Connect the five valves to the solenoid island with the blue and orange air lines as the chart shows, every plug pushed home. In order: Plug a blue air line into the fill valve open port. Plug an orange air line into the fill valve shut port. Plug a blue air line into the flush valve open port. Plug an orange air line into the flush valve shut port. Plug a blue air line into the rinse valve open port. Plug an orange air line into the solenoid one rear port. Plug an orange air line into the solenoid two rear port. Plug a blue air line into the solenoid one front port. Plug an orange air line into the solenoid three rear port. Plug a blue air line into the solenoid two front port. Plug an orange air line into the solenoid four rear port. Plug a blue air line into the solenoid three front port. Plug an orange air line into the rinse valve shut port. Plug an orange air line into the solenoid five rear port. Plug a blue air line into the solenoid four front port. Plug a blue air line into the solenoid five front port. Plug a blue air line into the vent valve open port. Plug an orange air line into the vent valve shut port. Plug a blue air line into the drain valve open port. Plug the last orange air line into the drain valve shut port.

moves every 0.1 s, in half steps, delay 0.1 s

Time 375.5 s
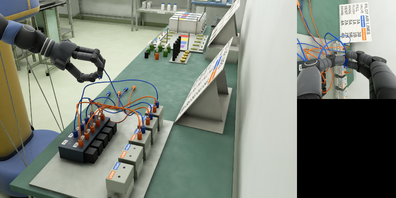C530 R457600462588546511546423456002t500485659i515507661m485512661e282520424

R456508433579532482500
R453512430576528481500
R451516427574524480500
R447520420571518480500
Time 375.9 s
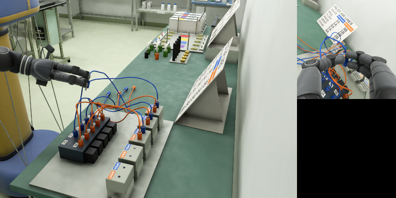C530 R448602446595528512523458412002t500485659i515507661m485512661e273518425

R443526417564512479500
R441540416555508479500
R444554419543506479500e531542499
R460576440524502482500
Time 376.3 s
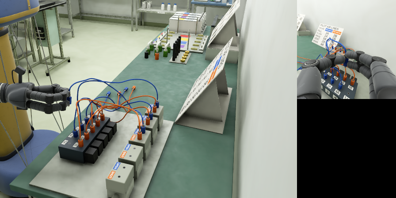C530 R435610428599509512513495401002t500485659i515507661m485512661e273522426

R482590467510500485500
R499594489503502489500
R511578503
R518552508498502496500
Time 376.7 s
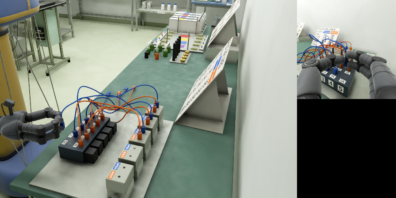C530 R434628423599501513513499401002t500485659i515507661m485512661e284536426

R518526508
R515510506
R509504504
hold
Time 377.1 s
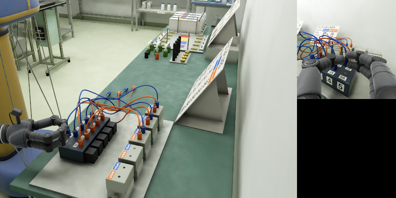C530 R437632423599500512512498401002t500485659i515507661m485512661e288541427

R502500504
hold
hold
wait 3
R499494503
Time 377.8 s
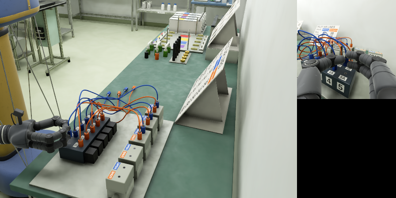C530 R438632423599501512512498401002t500485659i515507661m485512661e288541427

hold
hold
hold
R492510502497500499500
R488522502493500499500
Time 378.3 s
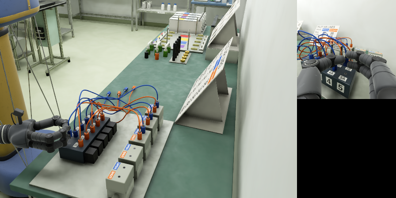C530 R438632423599501512512498401002t500485659i515507661m485512661e288542427

R494518501495500498500
R504506503
R506502503
R504502503
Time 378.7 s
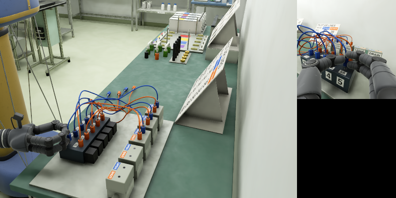C530 R437636423599500512512495401002t500485659i515507661m485512661e290545428

R499502503
R497502504
R496506502
R495508503
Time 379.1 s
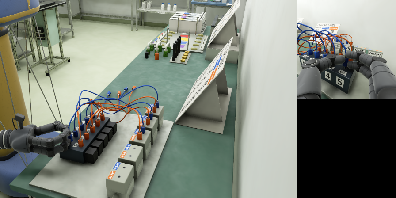C530 R437637423599500512512495401002t500485659i515507661m485512661e291545428

hold
Rt500519487i500484489m500483490
hold
hold
R497498504
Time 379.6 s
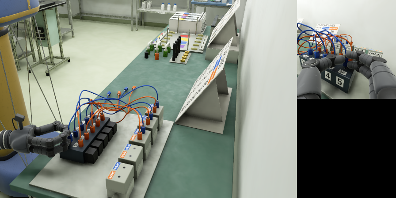C530 R437637423599500512512495401002t500485660i515507661m485512661e291546428

R497488504
R497482504
R497478504
R497480504
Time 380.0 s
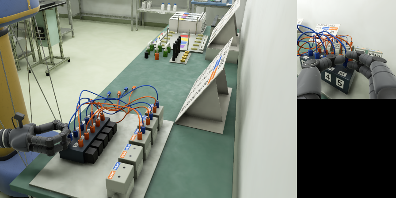C530 R437635423599500512512495401002t500485659i515507661m485512661e289543428

R497486504
R499492503
hold
hold
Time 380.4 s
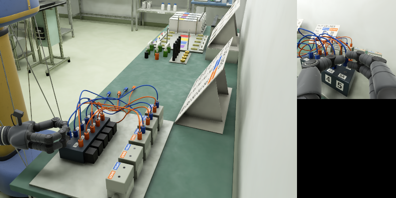C530 R437633423599500512512495401002t500485659i515507661m485512661e288542428

hold
hold
R492506502497500499500e513508502
R489514501
R496510502
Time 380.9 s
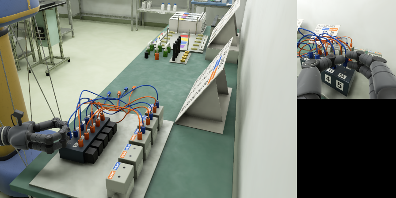C530 R436635423599500512512494401002t500485659i515507661m485512661e290543428

R501506502
R505502502
R506502503
R502502504
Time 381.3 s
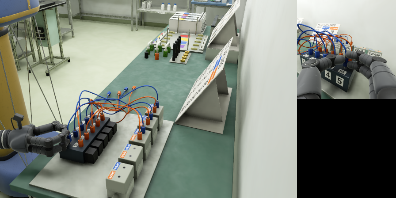C530 R437637423599500512512494401002t500485659i515507661m485512661e291545428

R497502504
R497506504
R496508502
hold
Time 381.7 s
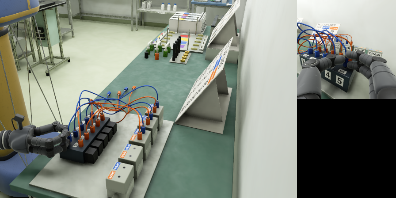C530 R437637423599500512512494401002t500485659i515507661m485512661e291545428

hold
hold
R496508502
R496514502
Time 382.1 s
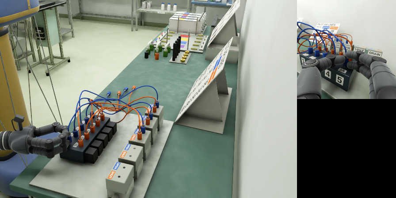C530 R437638423599500512512494401002t500485659i515507661m485512661e291546428

R496520500
R494522501
R496516500
R493514499
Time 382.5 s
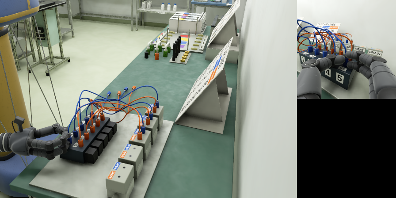C530 R437639423599500512512494401002t500485659i515507661m485512661e292547429

R494508501
R496502502
R496498502
R497498504
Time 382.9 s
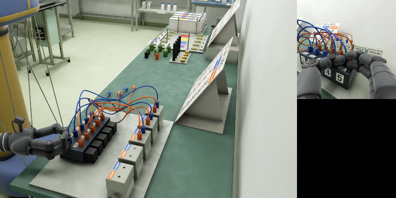C530 R437639423599500512512494401002t500485660i515507661m485512661e291547429

R497496504
hold
hold
Rt500517489i500486491m500486492
Rt500507493i500498495m500495495
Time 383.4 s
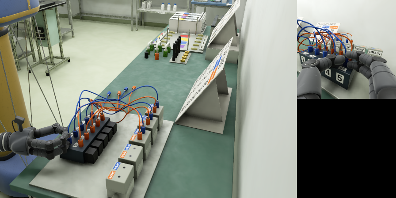C530 R437639423599500512512494401002t500485660i515507661m485512661e291546428

Rt500496498i500511498m500506498
Rt500491501i500512499m500510500
Rt500490502i500515500m500511500
Rt500494501i500509501m500510501
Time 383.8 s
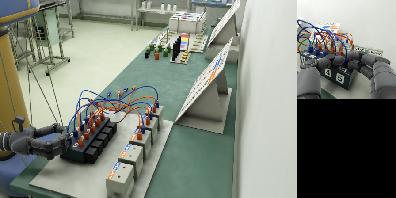C530 R437639423599500512512494401015t500479659i515516659m485518659e291546428

Rt500498499i500504500
Rt500500499m500504500
Rm500503501
R499494503m500501500
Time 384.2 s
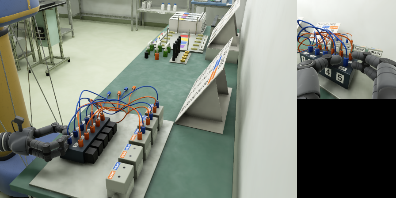C530 R436639423599500512512494401026t500476658i515523660m485525660e291546428

Rm500500501
hold
R497496504m500497500
R494494506
R493494504
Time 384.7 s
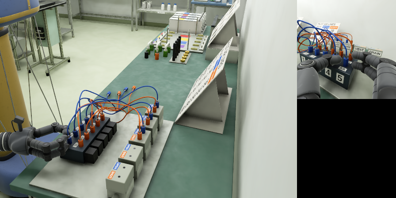C530 R436639423599500512512494401025t500476658i515523660m485525660e291546428

hold
Rm500499500
hold
hold
R482490501
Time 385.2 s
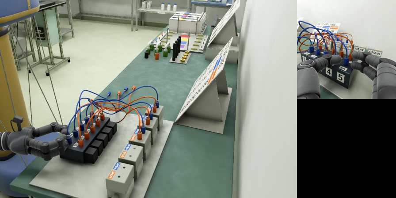C530 R436639423599500512512494401024t500476659i515523660m485523660e290546428

R462484498
R440474499
R431462503498500501500
R445438525495498507500
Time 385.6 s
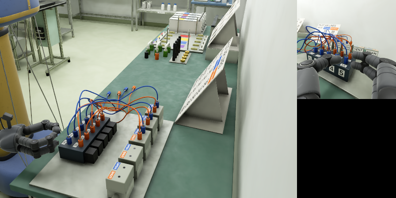C530 R425634423599501512512494401024t500476659i515523660m485523660e282538427

R474414548488498516500
R502404563477498524500
R518410567463494529500
R526424572454488532500
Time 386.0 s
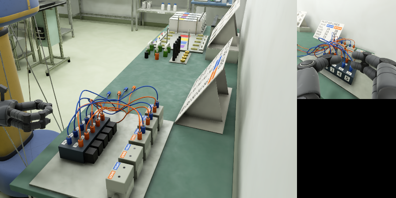C530 R424617434598518511514480403024t500476659i515523660m485523660e267517426

R529438575446484534500
R531452574439478533500
R530462572434472534500
R531470570431464533500
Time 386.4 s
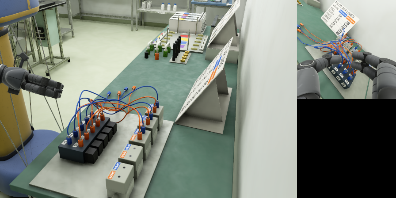C530 R430607449589544510536447423024t500476659i515523660m485522660e262508427

R530474568432460530500
R529478566434454529500
R528482564434450529500
R530486563436446528500e590534485
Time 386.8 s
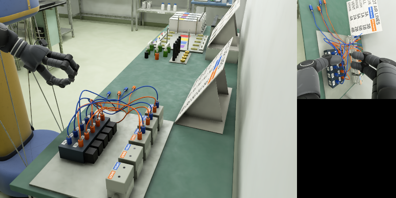C530 R436604463574567509566430473024t500476659i515523660m485522660e272513425

R530490563440442528500
R533488569435430531500
R536488571438426532500
R534494566448430530500
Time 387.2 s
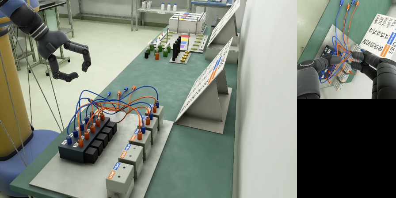C530 R442603475556583507576446536024t500476658i515523660m485522660e296520423

R531496565454430529500
R529498566459428529500e655504521
R530500568463426529500e658496530
R532500571468424529500e655494538
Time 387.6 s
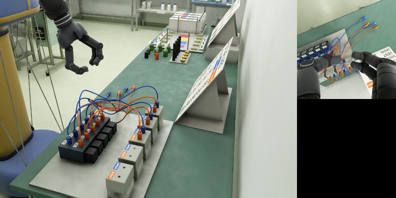C530 R448603488535594505550477584024t500476659i515523660m485522660e327521427

R533502573472424529500e650492546
R533504573477426529500e644478551
R533506573482430526500e634450554
R534508575487428526500
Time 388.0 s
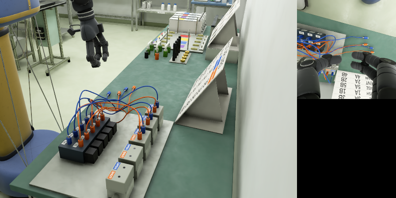C530 R455605502514599502500498600024t500476658i515523660m485522660e357515436

R534510579488424525500e627436570
R535516586492422518500e615420574
R536518587496422509500e597402573
R533526587499422503500e584406575
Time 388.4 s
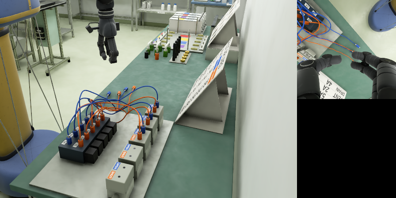C530 R462608519500600500445500583024t500476658i515523660m485522660e382498452

R532534585500424500500e578430576
R530550577500430500500e568478566
R527570567502436499500e561522558
R523586558502446499500e549546544
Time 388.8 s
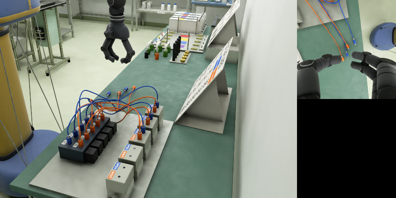C530 R469620535499600499410499543024t500476659i515523660m485522660e398490467

R520592549501458497500e540566535
R510588535501474497500e530574525
R506578524e519564517
R500556513
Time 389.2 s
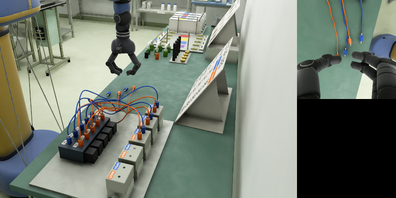C530 R473638542499600499403499523024t500476658i515523660m485522660e406502474

R497540506
R499516503
R496512502
R497506504
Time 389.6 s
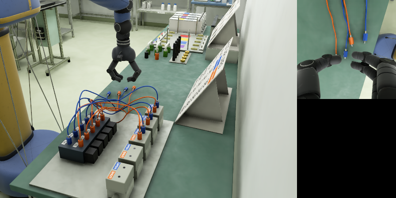C530 R473645542500600500403500524024t500476659i515523660m485522660e406507474

R499502503500500500500
hold
hold
hold
R499516498m500499500
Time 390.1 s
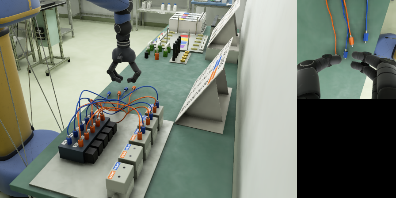C530 R473645543500600500403500523024t500476658i515523660m485522660e406507474

R502534495500502500500t500503499i500498500m500498499
R503542496500504500500t500501500i500499500m500499500
R502536499t500503499i500497499m500497499
R498528501t500500501i500500501m500500501
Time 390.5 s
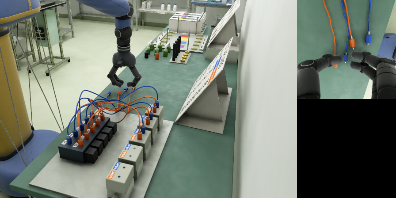C530 R474652541499600500403499525021t500477658i515521660m485521660e407513475

R498520501
R499510503i500501501
R499504503t500499500m500501500
hold
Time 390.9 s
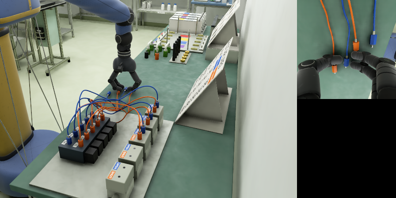C530 R474657541500600500403500525021t500478659i515521660m485521661e407515476

hold
Rt500505500i500496500m500495500
Ri500495500
Rt500505500i500495500m500495500
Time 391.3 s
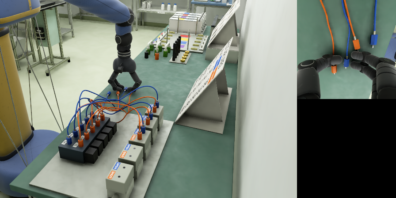C530 R474657541500600500403500525018t500479659i515520660m485519660e407515476

Rt500504500i500495500m500494500
Ri500495500m500495500
Rt500503500i500495500m500495500
Rt500499500i500495500m500499500
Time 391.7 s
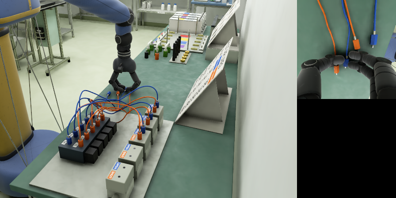C530 R474657541500600500403500525007t500484659i515513660m485513661e407515476

Ri500495500
Ri500495499m500500499
Ri500495500
Ri500495500
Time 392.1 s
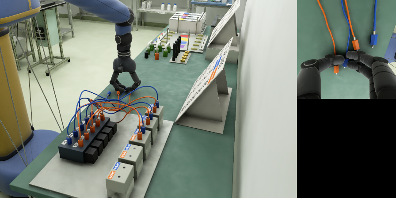C530 R474657541500600500403500525005t500483659i515508660m485513660e407515476

Rt500502500i500500499m500499500
Rt500505498i500498498m500497499
R496492502
R496486502m500497499
